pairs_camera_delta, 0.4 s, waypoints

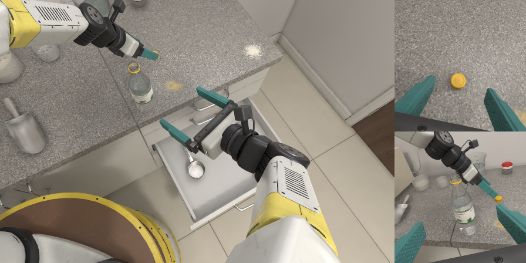R -31 -55 578, -68 -46 56, 69 -66 29, 110. L -176 -278 826, 35 -9 93, 75 62 -23, 77. Camera 1150, 3 -37 -93

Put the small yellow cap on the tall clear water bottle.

R: position x=+0 y=+0 z=+0 | L: position x=+11 y=-5 z=+36 rotation rx=+0.0 ry=-0.5 rz=+0.2 grip=-24
